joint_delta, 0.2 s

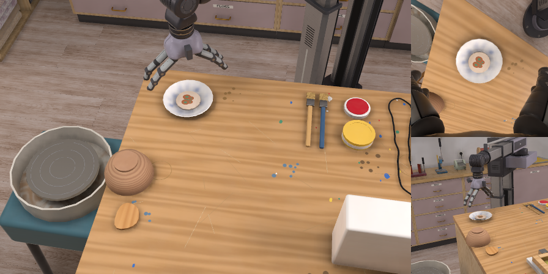R joints 88 183 199 0 -90 -163, 83 -862 104, 0 0 -100, 26 97 0, 126, tips 19 -101 127, 18 103 129, -18 101 129, -18 -102 129. Torso joints 880. Camera 873 -1312 1007, -52 33 -79, 57 82 -4

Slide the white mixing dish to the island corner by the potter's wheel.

Rt500500500i500500500m500501499r500500500 T528
